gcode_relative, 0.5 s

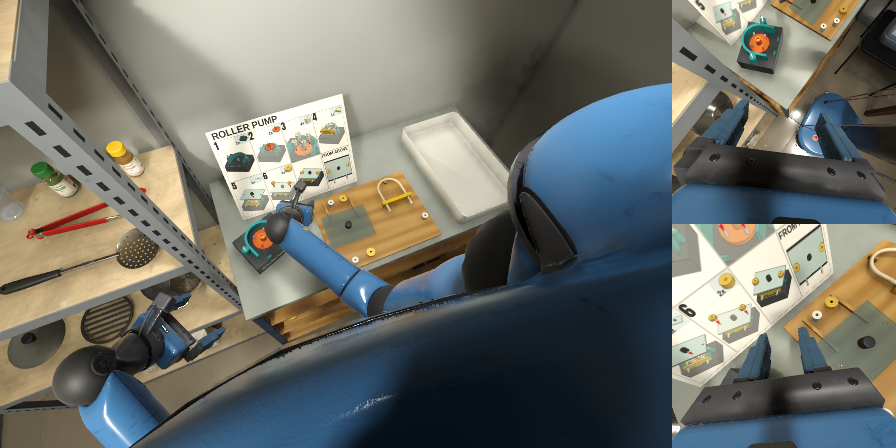R 568 -181 110, 56 -47 -68, -64 -77 0, 40. L 336 155 255, 32 -48 -82, -92 -36 -15, 94. Camera 87 -31 912, 41 -22 -88, -48 -88 0

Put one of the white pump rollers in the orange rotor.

T1 G91 G1 X7.3 Y-83.3 Z-26.9 A-0.9 B-1.0 C-26.8 S43.3
